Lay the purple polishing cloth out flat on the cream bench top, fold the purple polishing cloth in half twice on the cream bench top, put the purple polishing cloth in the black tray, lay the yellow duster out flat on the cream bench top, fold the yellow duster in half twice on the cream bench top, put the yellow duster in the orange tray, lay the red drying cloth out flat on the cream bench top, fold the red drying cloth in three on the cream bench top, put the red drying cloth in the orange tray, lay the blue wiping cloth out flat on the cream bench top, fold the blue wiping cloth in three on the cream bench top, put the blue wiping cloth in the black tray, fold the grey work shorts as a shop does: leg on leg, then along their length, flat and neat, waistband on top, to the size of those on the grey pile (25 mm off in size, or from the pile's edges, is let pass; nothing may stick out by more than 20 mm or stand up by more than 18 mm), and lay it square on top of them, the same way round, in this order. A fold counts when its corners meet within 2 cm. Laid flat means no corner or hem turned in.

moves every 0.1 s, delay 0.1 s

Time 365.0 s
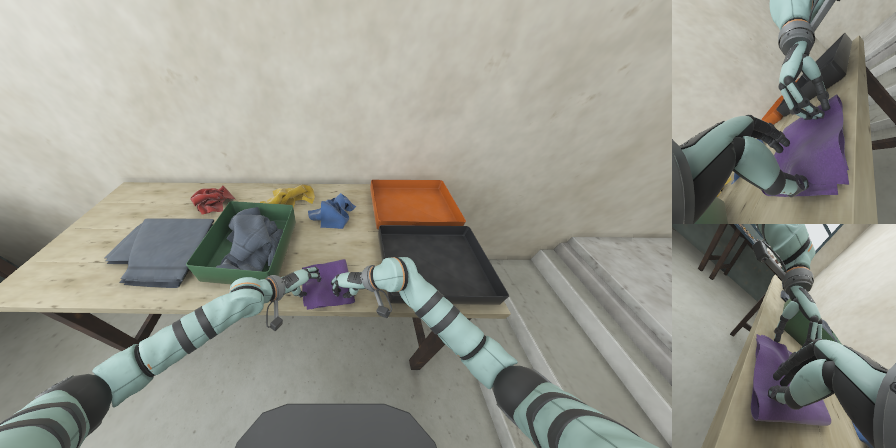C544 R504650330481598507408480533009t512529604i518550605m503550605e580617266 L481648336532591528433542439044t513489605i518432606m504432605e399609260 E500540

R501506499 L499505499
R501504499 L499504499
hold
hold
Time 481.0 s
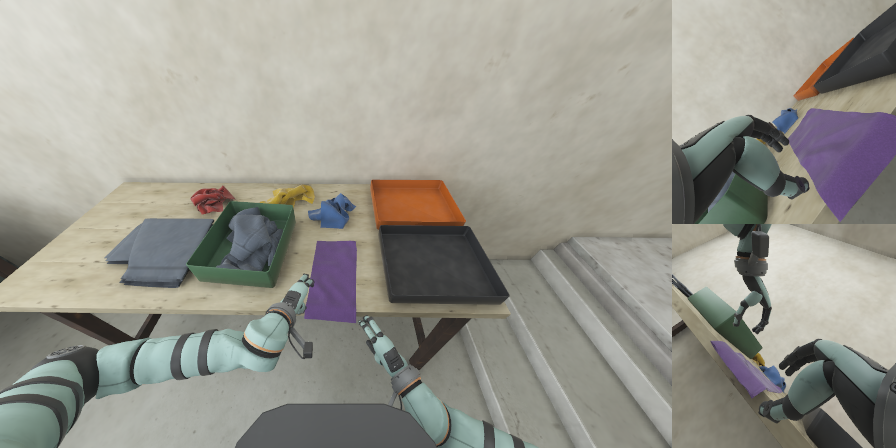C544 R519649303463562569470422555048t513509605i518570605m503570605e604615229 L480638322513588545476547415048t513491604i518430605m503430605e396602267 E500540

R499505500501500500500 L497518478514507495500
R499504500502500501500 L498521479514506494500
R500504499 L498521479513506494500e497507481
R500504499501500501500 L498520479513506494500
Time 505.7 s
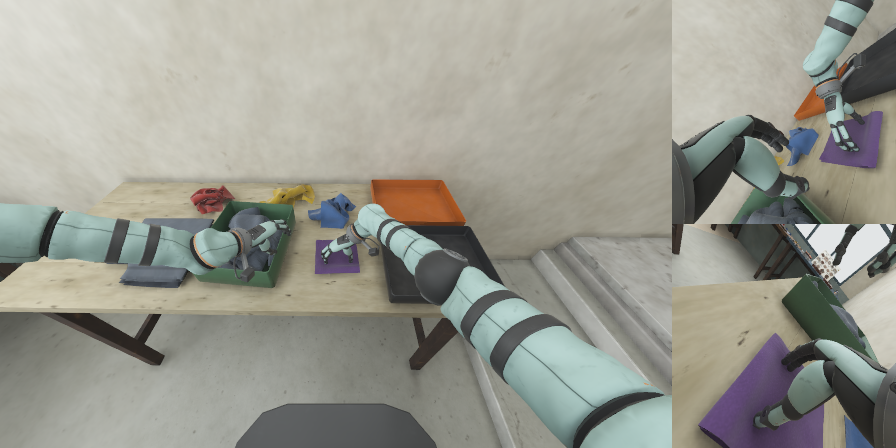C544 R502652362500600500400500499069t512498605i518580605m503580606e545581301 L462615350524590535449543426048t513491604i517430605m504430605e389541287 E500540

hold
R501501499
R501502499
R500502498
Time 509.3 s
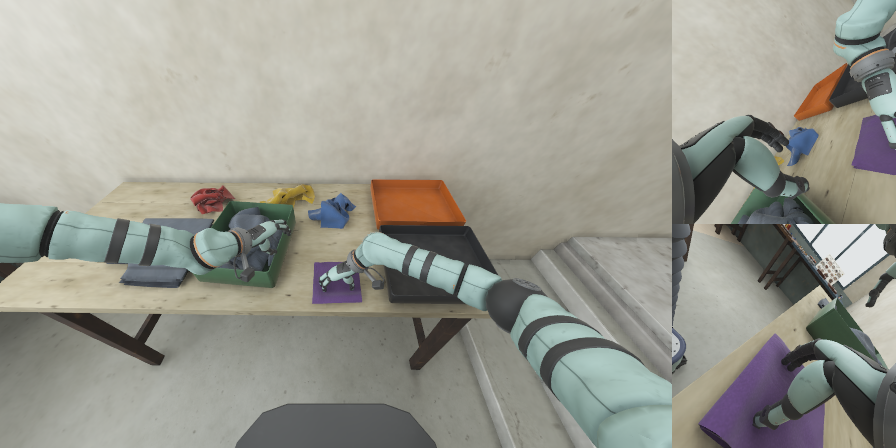C544 R501652336500600501400500499069t513499605i518580605m503580605e579593293 L462615350524590535449543426048t513491604i517430605m504430605e389541288 E500540

R500503486
R500503486
R501502486m500499500
R501502486
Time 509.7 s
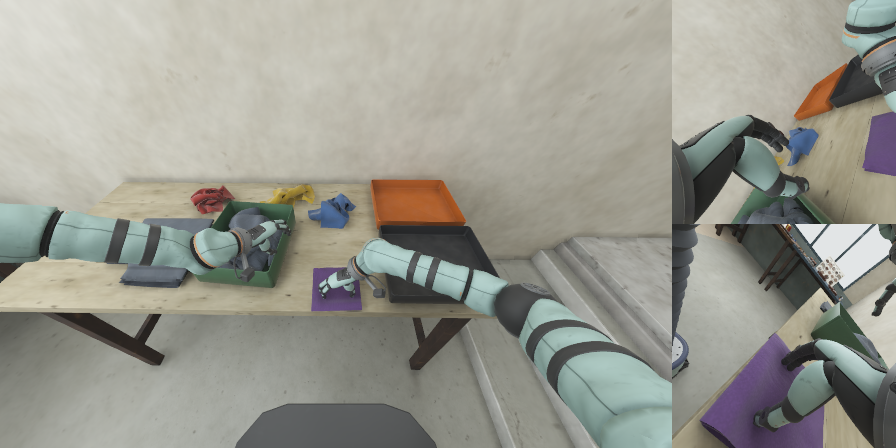C544 R501652331500600501400500499068t513499604i518580605m504580606e582594292 L462615350524590535449543426048t513491604i517430605m504430605e389541288 E500540

R500502488
R500502490t500500501
R501502493
Rt500500501
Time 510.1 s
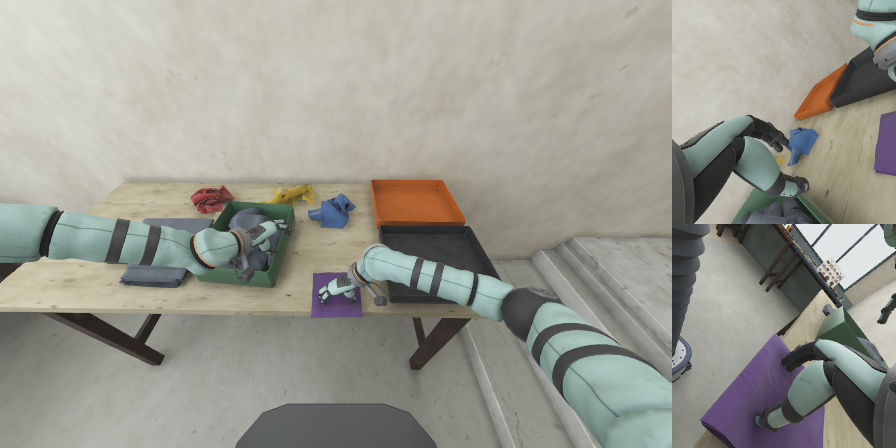C544 R501652326500600501400500499068t513499604i518580605m504580606e585594290 L462615350524590535449543426048t513491604i517430605m504430605e389541288 E500540

hold
Rm500500499
hold
R500500499
R500495500
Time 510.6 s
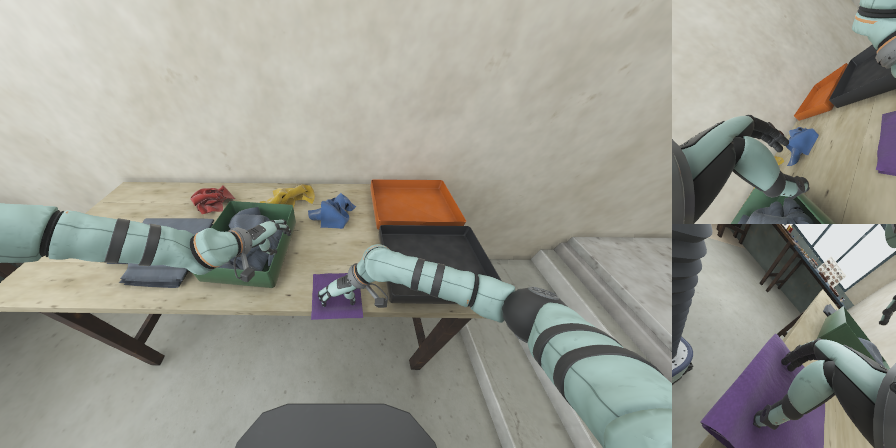C544 R501652325500600500400500499068t512499605i518580605m504580605e585594290 L462615350524590535449543426048t513491604i517430605m504430605e389541288 E500540

R500491500
R501490499
R501493499
hold
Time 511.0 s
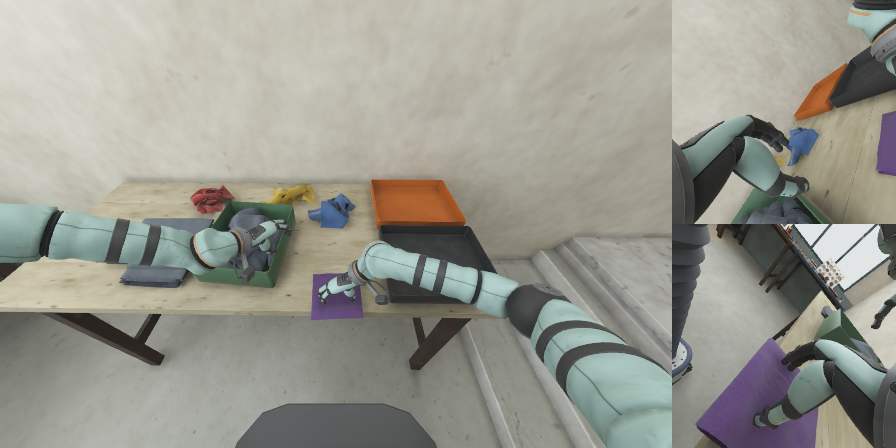C544 R502649325500600500400500499068t513499605i518580605m504580605e586592291 L462615350524590535449543426048t513491604i517430605m504430605e389541288 E500540

R500500499
R500500499
hold
Re501488508
Re501470518
R500501499e499459522
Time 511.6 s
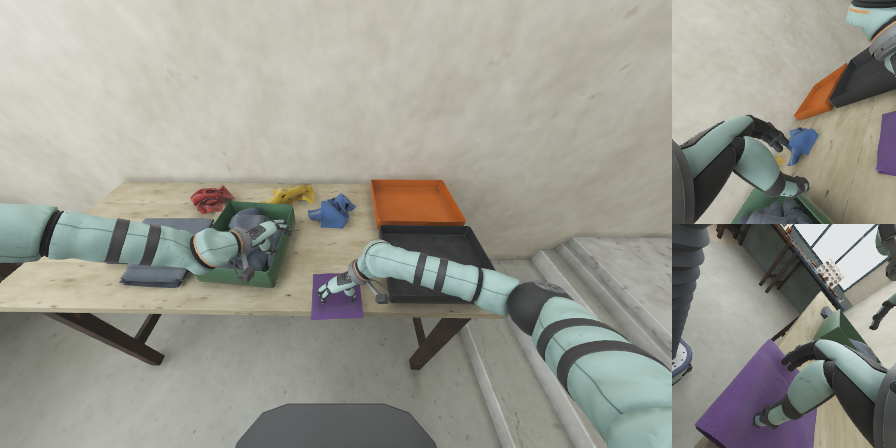C544 R501648325500600500400500499068t513499605i518580605m504580605e586590292 L462615350524590535449543426048t513491604i517430605m504430605e389541288 E500540

Re494457522
Re490459520
Re486461517
Re483464514
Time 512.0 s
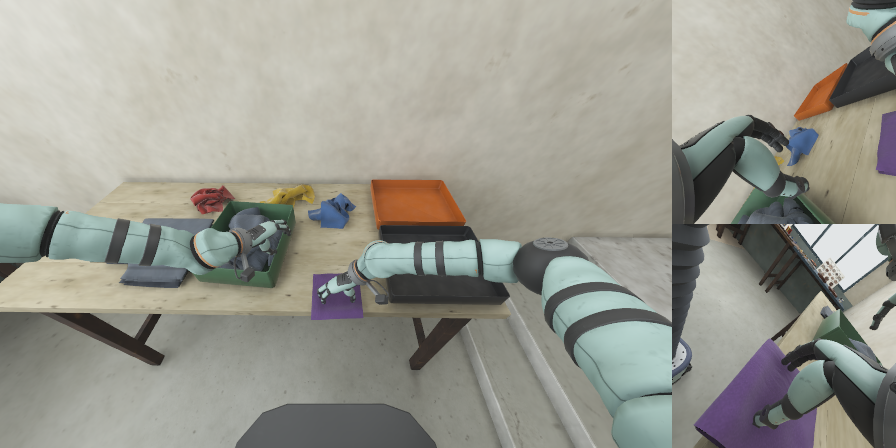C544 R501648325500600501400500499068t513499605i518580605m504580605e584572302 L462615350524590535449543426048t513491604i517430605m504430605e389541288 E500540

Re482469512
Re483475509
Re484479506
Re485483504
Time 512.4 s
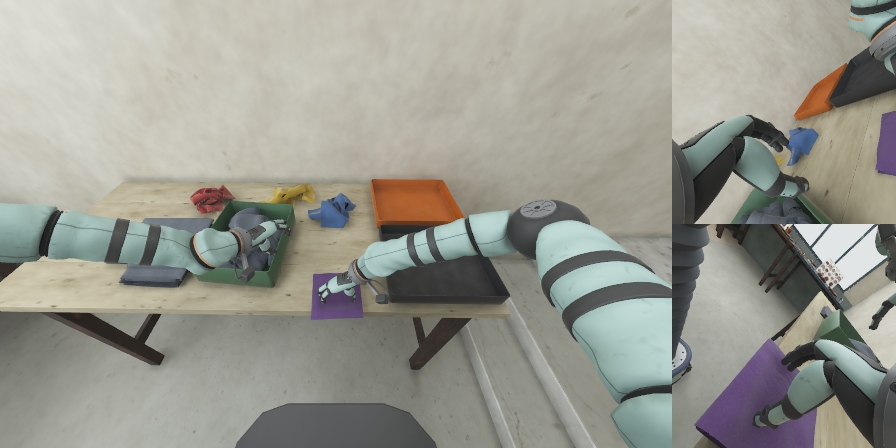C544 R501648325500600500400500499068t513499605i518580605m504580605e576558307 L462615350524590535449543426048t513491604i517430605m504430605e389541287 E500540

R500499498500501500500t500502499i500495500m500495500e489487503
R501497497500504501500t500507499i500494500
R501493495500507503500t500509500i500494501m500494501
R501489494501510505500t500505500i500494500m500495501
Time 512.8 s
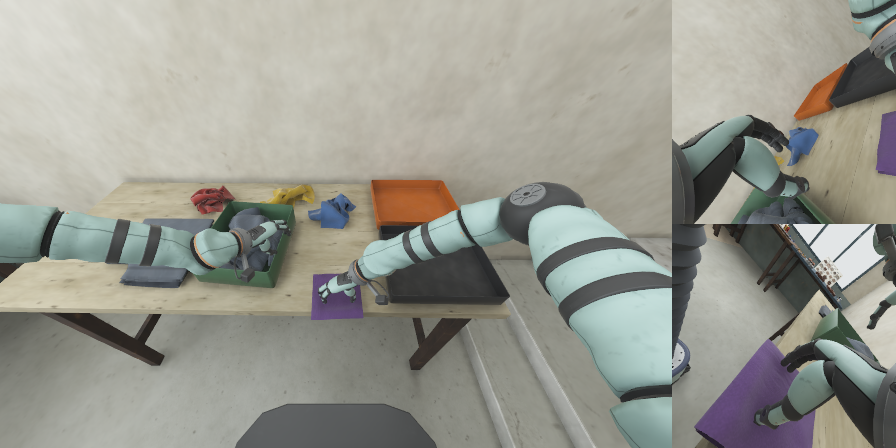C544 R502647325499600501400499502061t513502604i518576605m504576605e572552308 L462615350524590535449543426048t513491604i517430605m504430605e389541288 E500540

R501488493501513507500t500501500i500499500m500500501
R501490492501513507500t500505500i500497500m500499500
R501493491502513507500t500502500m500497500
R501495491503513508500t500503500i500497500m500498499
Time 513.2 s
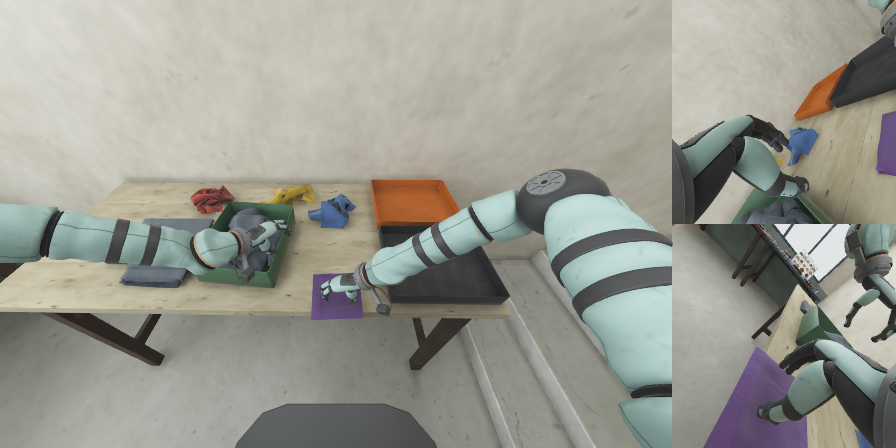C544 R502642322490599503402490520052t513507604i518571605m504573606e575546308 L462615350524590535449543426048t513491604i517430605m504430605e389541288 E500540

R501498491504512508500t500499500i500499500m500498500e509504498
R501499492504512508500t500499500
R502499492504513507500i500501500
R502499491505513507500
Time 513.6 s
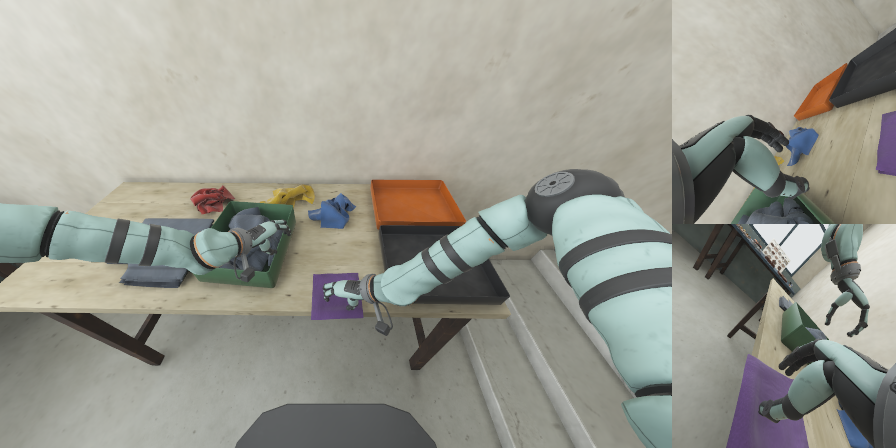C544 R502640319480597511410477537048t513509604i518569606m504570605e578547307 L462615350524590535449543426048t513491604i517430605m504430605e389541288 E500540

R501499491505512508500
R501500491504512508500
R501501492504513508500
R501500492505513508500
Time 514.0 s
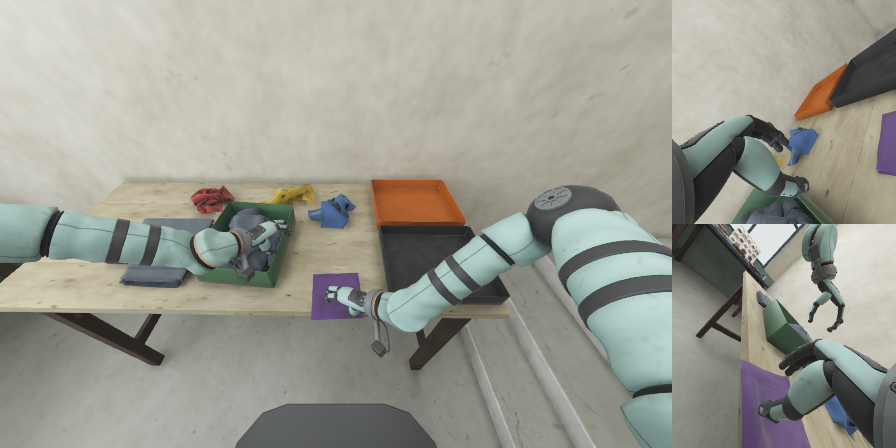C544 R502640316472594522422465552049t513509604i518570605m504570605e581553306 L462615350524590535449543426048t513491604i517430605m504430605e389541288 E500540

R501501491506512507500
R501503491506512507500
R500506492507512506500
R500508492508512505500
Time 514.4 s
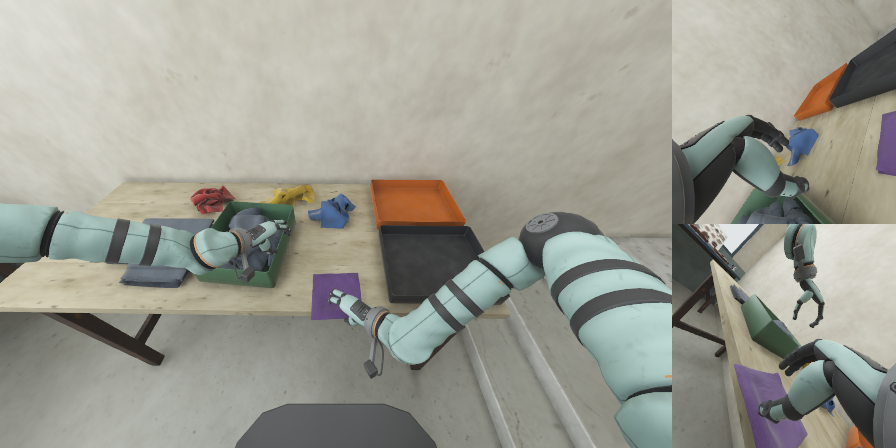C544 R502640313467588535438452562049t513509604i518570605m504570605e583565304 L462615350524590535449543426048t513491604i517430605m504430605e389541288 E500540

R501509492509512505500
R500509491509512505500
R500509492509513505500
R501509493509513505500
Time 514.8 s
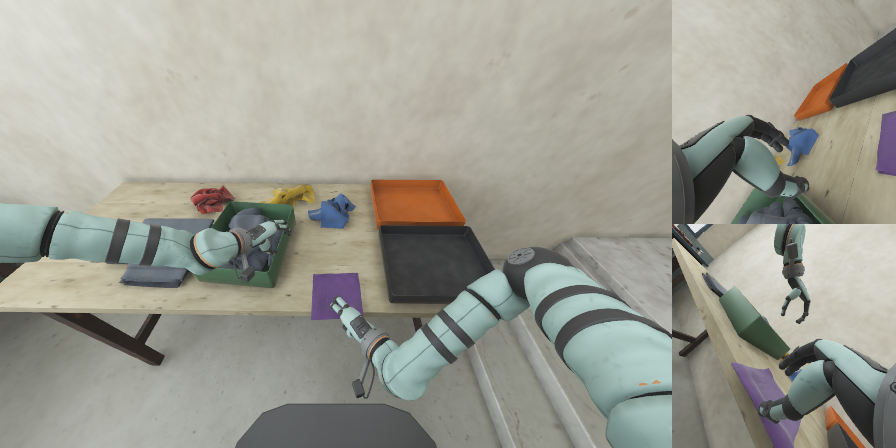C544 R502643310469580551454440566049t513509604i518570605m504570605e582580299 L462615350524590535448543426048t513491604i517430605m504430605e389541288 E500540

R501509493509512505500
R500509493509512505500
R500509493509512504500
R500510492509512504500
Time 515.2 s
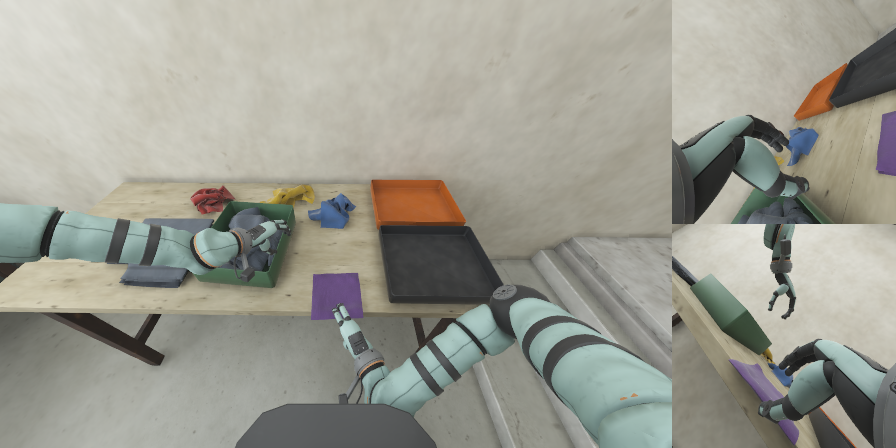C544 R502646308474570566472429564049t513509604i518570605m504570605e580596291 L462615350524590535448543426048t513491604i517430605m504430605e389541288 E500540

R500510494508511504500
R499513500505508503500
R499515505503505501500
R499514507502504500500
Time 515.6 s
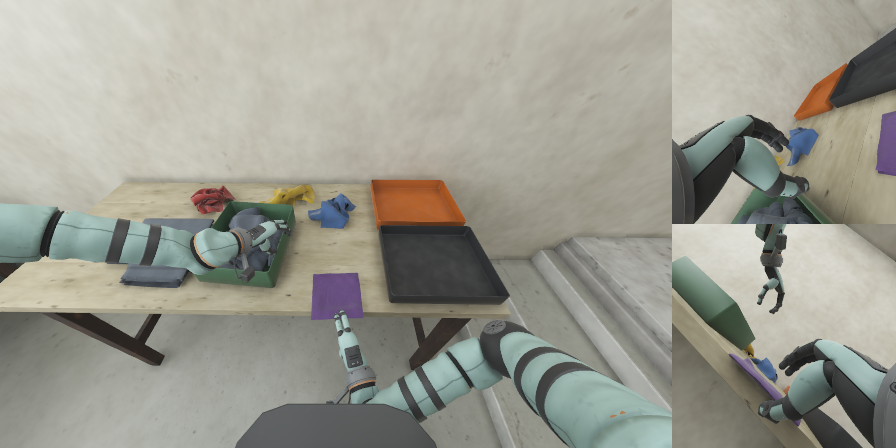C544 R502650307482561577486421560049t513509604i518570605m504570605e576608281 L462615350524590535449543426048t513491604i517430605m504430605e389541288 E500540

R498512507502503501500
R499507508e492499504
R499502509500501500500
R499501510
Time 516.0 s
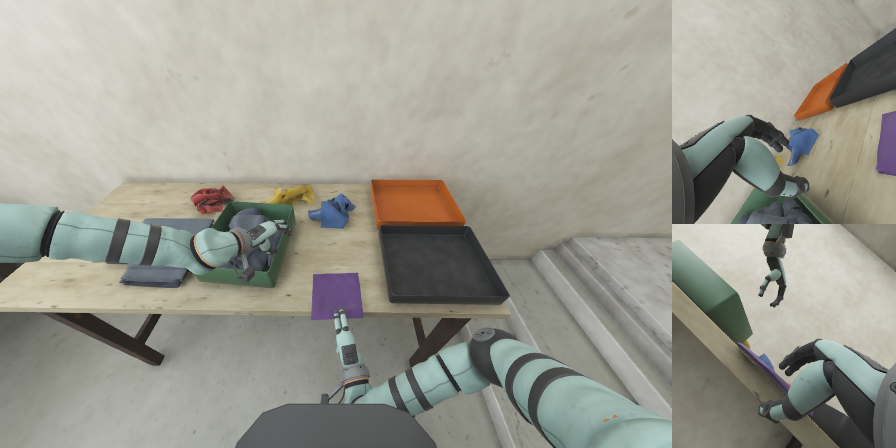C544 R502655311485559580489419558049t513509604i518570605m504570605e572610280 L462615350524590535449543426048t513491604i517430605m504430605e389541288 E500540

R499501510
R499501510
R499501509
R499502507
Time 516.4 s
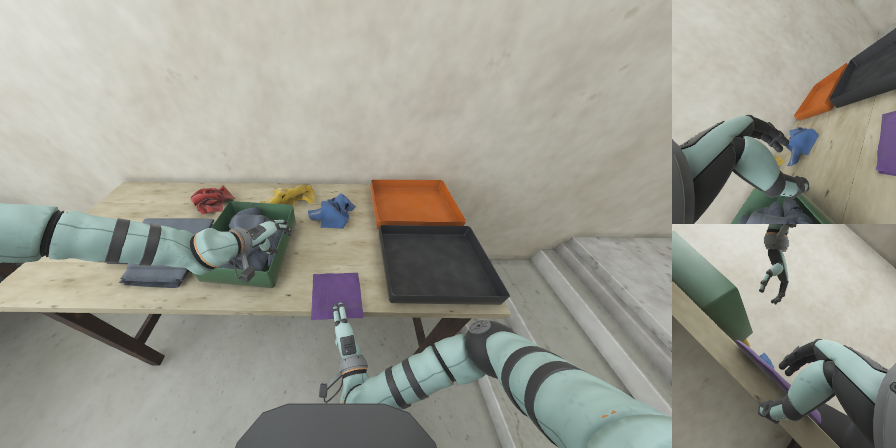C544 R501655316486559580490419558049t513509604i518570605m504570605e570608282 L462615350524590535449543426048t513491604i517430605m504430605e389541288 E500540

R499501504
hold
hold
R501500499t500501500i500499500m500499500
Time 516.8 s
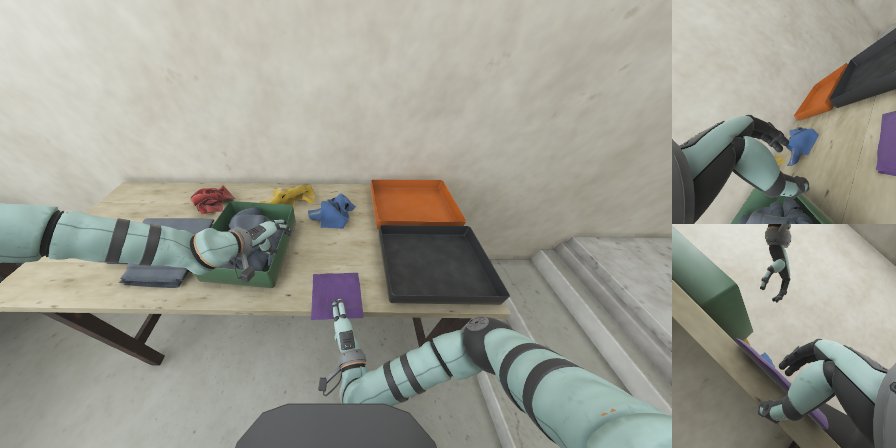C544 R501655318486559579489419558049t513509604i518570605m504570605e570608283 L462615350524590535449543426048t513491604i517430605m504430605e389541288 E500540

R501499499500499500500t500507500i500494500m500493500
R501498499t500512500i500488500m500488500
R501498498t500512500i500488500m500488500
R500498499t500511500i500487500m500487500
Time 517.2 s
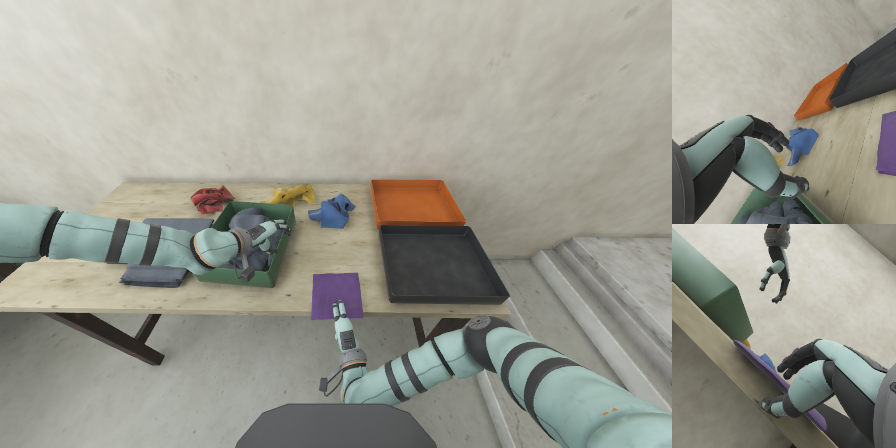C544 R501654318486559579489419558032t513516605i518562606m504561606e570607283 L462615350524590535449543426048t513491604i517430605m504430605e389541288 E500540

R500498499t500510500i500494500m500494500
R501498498t500504500i500494500m500494500
R501498498t500503500
R500498498t500502499i500496499m500498499
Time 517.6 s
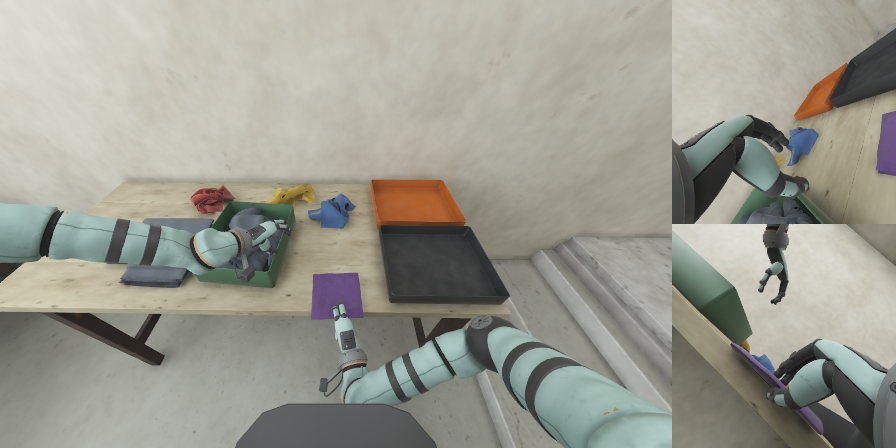C544 R501653318486559579489419558013t513526605i518552606m504551606e571607283 L462615350524590535449543426048t513491604i517430605m504430605e389541288 E500540

R500498498t500507498i500494498m500497498
Rt499502500i500499500m500500499
Rt500501500i500499500m500499500
Rt500505499i500497499m500498500
Rt501509497i500493498m500496499
